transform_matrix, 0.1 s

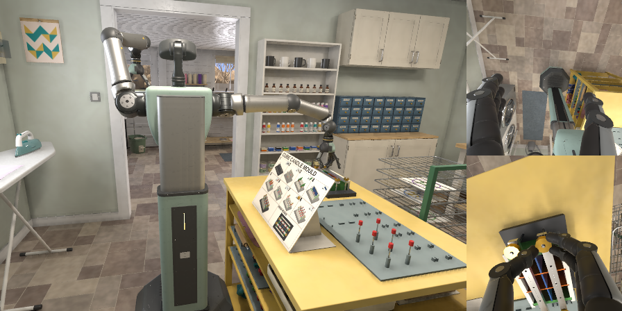R 72 -865 945, -2 -1 -100, -20 -98 1, 15, tips 0 -18 145, 23 12 144, 0 15 146, -23 78 145. L 506 225 1360, 0 0 -100, 0 -100 0, 126, tips 0 76 145, 23 -74 147, 0 -74 147, -23 -74 147. Base. Camera -1354 72 1432, 94 -24 -26, -24 -97 3
right matrix: 0.980 -0.200 -0.016 0.072 -0.200 -0.980 -0.005 -0.865 -0.014 0.008 -1.000 0.945; gripper: 0.015; thumb: 0.000 -0.018 0.145; index: 0.023 0.012 0.144; middle: 0.000 0.015 0.146; ring: -0.023 0.078 0.145
left matrix: 1.000 0.000 0.000 0.506 0.000 -1.000 0.001 0.225 0.000 -0.001 -1.000 1.360; gripper: 0.126; thumb: 0.000 0.076 0.145; index: 0.023 -0.074 0.147; middle: 0.000 -0.074 0.147; ring: -0.023 -0.074 0.147
base: 0.000 0.000 0.000

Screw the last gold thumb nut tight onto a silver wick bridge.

right matrix: 0.862 -0.507 -0.022 0.075 -0.507 -0.862 -0.002 -0.863 -0.017 0.013 -1.000 0.946; gripper: 0.002; thumb: 0.000 -0.006 0.140; index: 0.023 0.006 0.142; middle: 0.000 0.006 0.143; ring: -0.023 0.077 0.145
